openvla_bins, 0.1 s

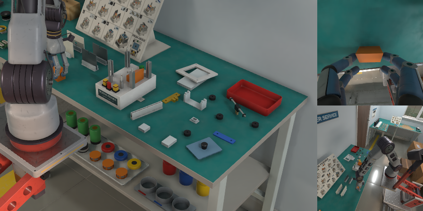R -408 -136 1955, -10 84 54, 68 45 -58, 57, tips 18 -37 146, 18 36 146, -18 35 146, -18 -35 146. Base. Camera 1100, 2 -80 -59

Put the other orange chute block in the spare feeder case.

128 128 128 128 128 128 101 128 130 127 128 124 127 128 124 127 128 132 127 128 128 128
